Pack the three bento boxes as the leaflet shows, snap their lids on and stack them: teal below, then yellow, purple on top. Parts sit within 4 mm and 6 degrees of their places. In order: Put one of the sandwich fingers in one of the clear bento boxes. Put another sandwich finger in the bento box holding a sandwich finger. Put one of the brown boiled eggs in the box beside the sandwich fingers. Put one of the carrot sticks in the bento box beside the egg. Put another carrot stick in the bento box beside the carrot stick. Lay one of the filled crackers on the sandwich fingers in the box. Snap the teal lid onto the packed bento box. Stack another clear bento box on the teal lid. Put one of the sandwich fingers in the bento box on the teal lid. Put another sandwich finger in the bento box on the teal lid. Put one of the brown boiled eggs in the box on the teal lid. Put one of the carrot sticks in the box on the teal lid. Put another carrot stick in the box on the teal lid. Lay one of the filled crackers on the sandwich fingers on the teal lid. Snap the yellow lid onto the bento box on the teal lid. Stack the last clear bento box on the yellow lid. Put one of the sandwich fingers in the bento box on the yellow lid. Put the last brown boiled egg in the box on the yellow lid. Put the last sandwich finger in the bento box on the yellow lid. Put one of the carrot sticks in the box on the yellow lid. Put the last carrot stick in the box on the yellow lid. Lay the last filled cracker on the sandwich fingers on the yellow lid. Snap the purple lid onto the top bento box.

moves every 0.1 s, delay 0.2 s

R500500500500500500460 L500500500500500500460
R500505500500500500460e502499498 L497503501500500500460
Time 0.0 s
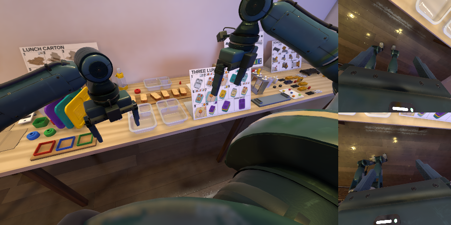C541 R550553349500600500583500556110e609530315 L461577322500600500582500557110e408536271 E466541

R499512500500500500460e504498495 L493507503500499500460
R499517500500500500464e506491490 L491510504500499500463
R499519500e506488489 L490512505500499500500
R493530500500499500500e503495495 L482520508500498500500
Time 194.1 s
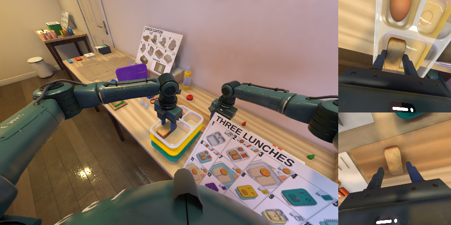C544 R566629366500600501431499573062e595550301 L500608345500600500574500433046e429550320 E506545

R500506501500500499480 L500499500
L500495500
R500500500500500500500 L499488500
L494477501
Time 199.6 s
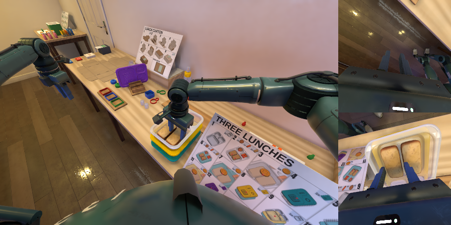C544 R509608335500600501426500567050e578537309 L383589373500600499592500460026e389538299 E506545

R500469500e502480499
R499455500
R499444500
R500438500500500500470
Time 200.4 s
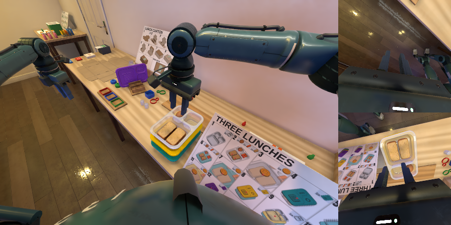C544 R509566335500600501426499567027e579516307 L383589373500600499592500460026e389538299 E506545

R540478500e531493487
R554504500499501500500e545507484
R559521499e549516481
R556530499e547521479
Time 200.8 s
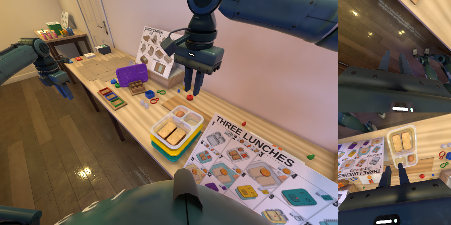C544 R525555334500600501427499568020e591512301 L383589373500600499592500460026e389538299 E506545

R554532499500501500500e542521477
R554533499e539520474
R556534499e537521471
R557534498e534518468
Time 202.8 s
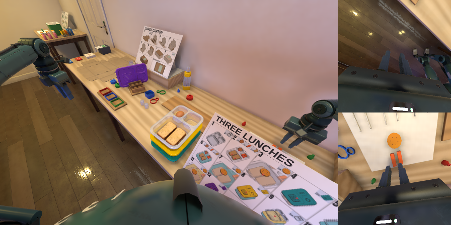C544 R633625331500600500430500571020e631543261 L383589373500600499592500460026e389538299 E506545

hold
hold
R502511499500501500480
R504521498
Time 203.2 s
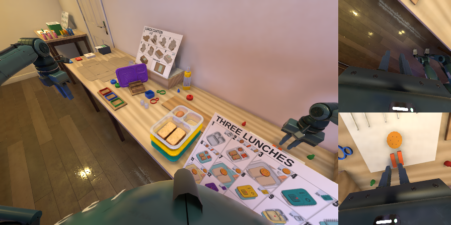C544 R633626331500600501430500571020e631543261 L383589373500600499592500460026e389538299 E506545

R502522498
R501517499
R500511500
R500506500
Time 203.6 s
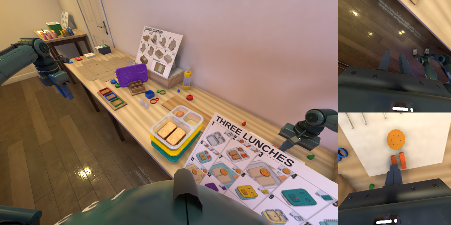C544 R634634330500600501430500572000e630546263 L383589373500600499592500460026e389538299 E506545

hold
hold
R500500500
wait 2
R500501500
hold
R500501500
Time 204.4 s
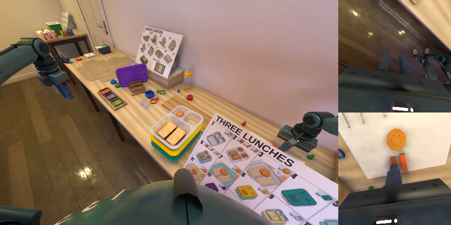C544 R634636330500600501430500572000e630547263 L383589373500600499592500460026e389538299 E506545

R500501500
R501502499
R503502497
R504502496
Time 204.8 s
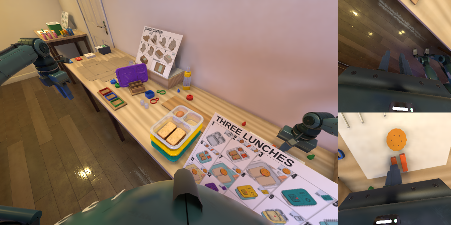C544 R634636330500600501430500572000e630547263 L383589373500600499592500460026e389538299 E506545

R504502496
R503502497
hold
hold
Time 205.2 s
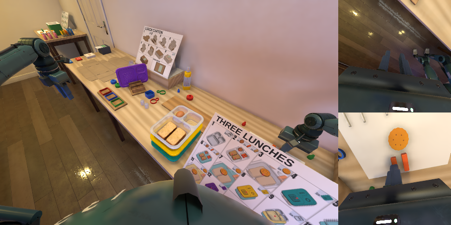C544 R636636329500600501430499572000e630547262 L383589373500600499592500460026e389538299 E506545

R501486498499500500500
R501472498
R500474500
R500486499499500500524
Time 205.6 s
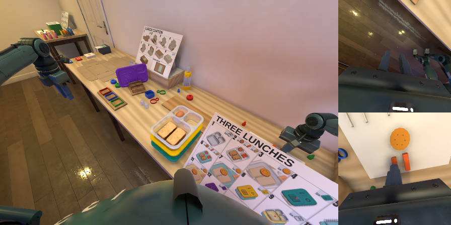C544 R636632329500600500430500572000e631545260 L383589373500600499592500460026e389538299 E506545

R500495499
hold
hold
hold
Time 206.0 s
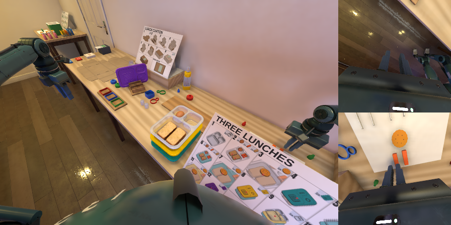C544 R636627328500600499430500572017e632544259 L383589373500600499592500460026e389538299 E506545

hold
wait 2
R498511500
R497522501501500500500
R497525501
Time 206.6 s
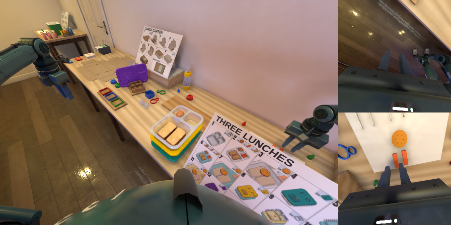C544 R636627329500600500430500572024e632544260 L383589373500600499592500460026e389538299 E506545

R499521500
R499513500
R500506499500500500486
hold
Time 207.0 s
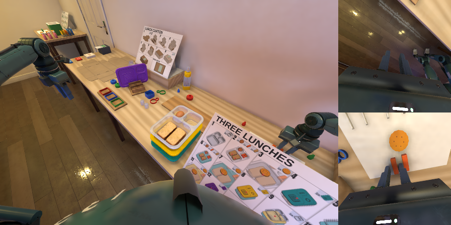C544 R635637329500600500430500572024e630548262 L383589373500600499592500460026e389538299 E506545

R500500500
hold
R500497500
R500485501500500500496
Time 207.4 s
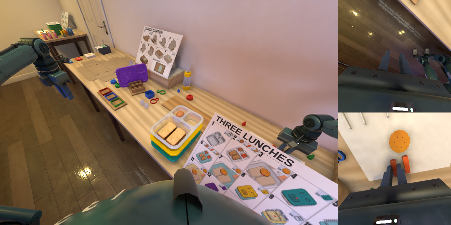C544 R635638329500600500430500572013e630548262 L383589373500600499592500460026e389538299 E506545

R499470501
R490455502e506482490
R478449505e504481494
R464454508e501486500
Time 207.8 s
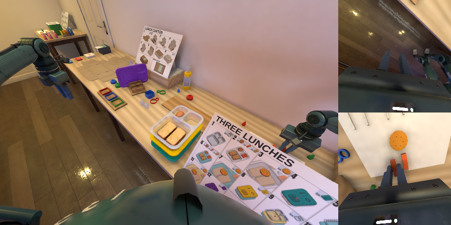C544 R634628329500600501430500572013e632543259 L383589373500600499592500460026e389538299 E506545

R452464510500499501500e498490508
R445475514
R443481516500499501500
R441484515501499501500
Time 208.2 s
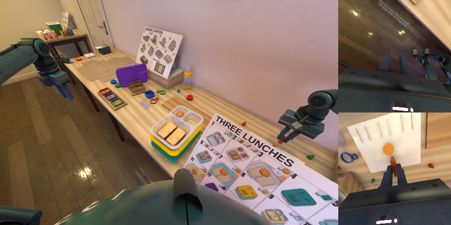C544 R616610333500600501430499571013e631539262 L383589373500600499592500460026e389538299 E506545

R439482514501499502500
R438482514e483493532
R437482516501499501500
R437482516501499501500
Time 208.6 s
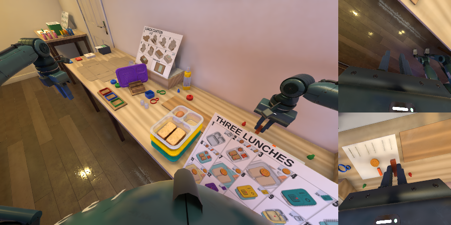C544 R590602339498600502429497570013e625537275 L383589373500600499592500460026e389538299 E506545

R440481516501499501500
R440481516501499501500
R440482514501499501500e464489533
R438482513501499501500 Le500499500
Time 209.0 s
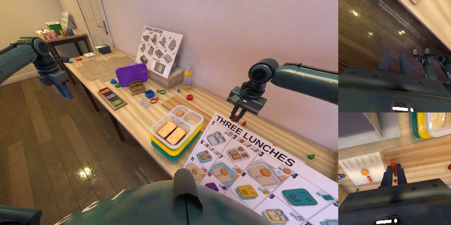C544 R563593346497600503428496569013e612534291 L383588373500600499592500460026e389538299 E506545

R439485512501499501500
R444501511
R452520510501499501500
R472527507
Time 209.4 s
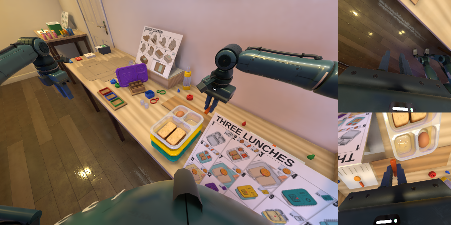C544 R536587352496600504427494568013e594532304 L383589373500600499592500460026e389538299 E506545

R489526503
R499518501
R501508500500500501500
R501502501
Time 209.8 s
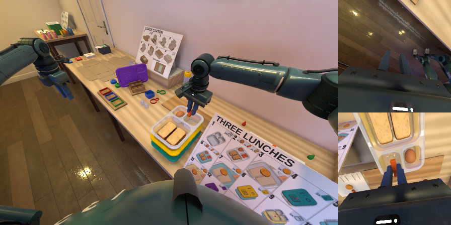C544 R525598354495600505427494568013e587537306 L383589373500600499592500460026e389538299 E506545

hold
hold
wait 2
R501510499500499500500
R502520499500497500500
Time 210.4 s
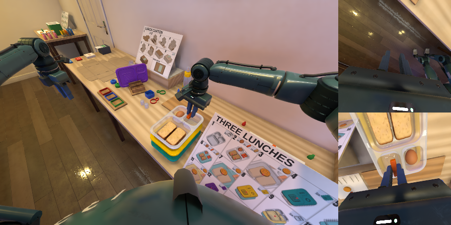C544 R525599355495600505427493568013e588538306 L383589373500600499592500460026e389538299 E506545

R503526499
R502525500
R501519500
R499512500
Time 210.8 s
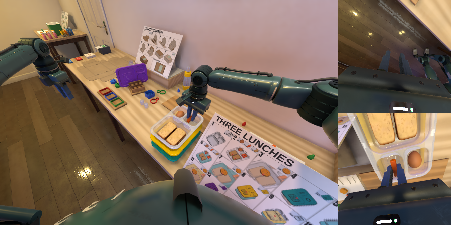C544 R526608354495600504425493566013e588543306 L383589373500600499592500460026e389538299 E506545

R499506501501500500500
R500503500
hold
hold
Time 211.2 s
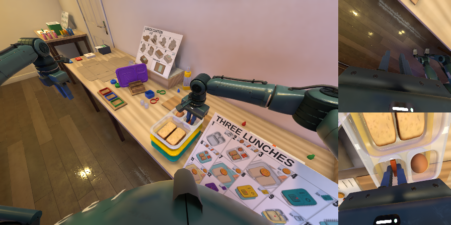C544 R526612355495600505425492566013e587545306 L383589373500600499592500460026e389538299 E506545

R500500500
hold
R500500500500500500515
R500500500500500500505
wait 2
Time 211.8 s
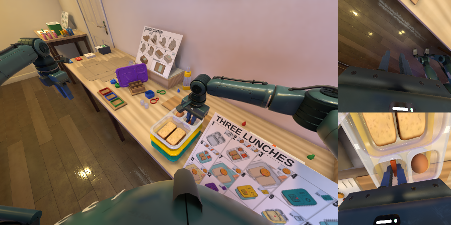C544 R526613354495600505425492566018e587545306 L383589373500600499592500460026e389538299 E506545

R500499500
R500494500
R500487500
R501475500e502484501
R503462501
